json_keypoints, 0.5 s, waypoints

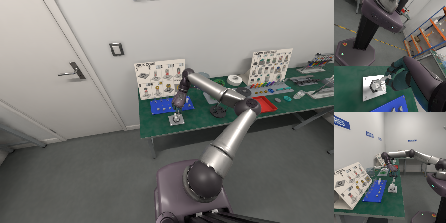R 477 -11 920, 3 4 -100, -84 54 0, 5, tips 14 37 124, 24 55 125, 6 57 125, -10 41 61, -21 40 55. Base. Head -9 52. Camera 17 141 1518, 61 -9 -79, -15 -99 0
{"arm": {"points": [474.0, -15.5, 1040.0, 487.5, -17.5, 920.1, 466.6, -4.1, 920.1], "thumb": [14.1, 36.5, 124.1], "index": [24.3, 55.3, 125.2], "middle": [6.4, 57.3, 125.0], "ring": [-10.3, 41.4, 60.9], "little": [-21.4, 40.3, 55.1]}, "base": [0.0, 0.0, 0.000], "head": [-0.150, 0.901]}

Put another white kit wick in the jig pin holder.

{"arm": {"points": [474.8, -22.6, 1035.1, 486.8, -18.9, 915.3, 470.3, -7.5, 915.7], "thumb": [14.5, 40.8, 122.8], "index": [23.2, 52.2, 124.7], "middle": [6.3, 55.3, 124.2], "ring": [-10.4, 41.6, 60.6], "little": [-21.0, 40.3, 55.1]}}
